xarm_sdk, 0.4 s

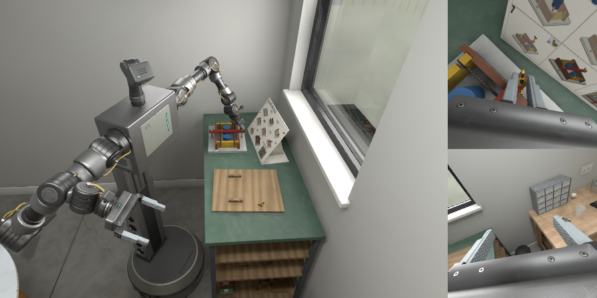R 460 -473 557, 93 21 -31, 21 -98 -1, 110. L 282 728 111, 26 43 -87, 85 -52 0, 17. Base. Camera 853 -840 1229, -32 71 -62, 91 42 0
right.set_servo_cartesian([460.3, -473.3, 556.7, -177.7, -71.7, 10.2])
right.set_gripper_position(850)
left.set_servo_cartesian([281.8, 727.6, 110.5, -180.0, -30.1, 58.6])
left.set_gripper_position(128)
base.move(0.0, 0.0, 0.0)

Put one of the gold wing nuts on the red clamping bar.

right.set_servo_cartesian([460.3, -473.4, 556.7, -177.7, -71.7, 10.2])
left.set_servo_cartesian([281.2, 727.3, 105.6, -179.6, -29.6, 58.4])
left.set_gripper_position(383)
